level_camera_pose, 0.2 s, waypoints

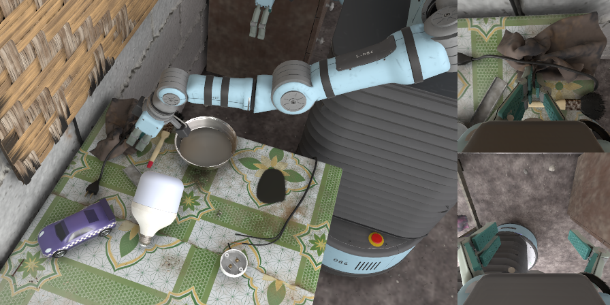R 168 960 1168, 0 100 0, 32 0 95, 120. L -157 925 678, -40 91 7, 31 6 95, 4. Camera 949, 5 82 58, 100 -7 0
R542740542500600500532500595120 L461731420460591507531506595004

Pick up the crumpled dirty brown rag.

L461732420460591508531506595006
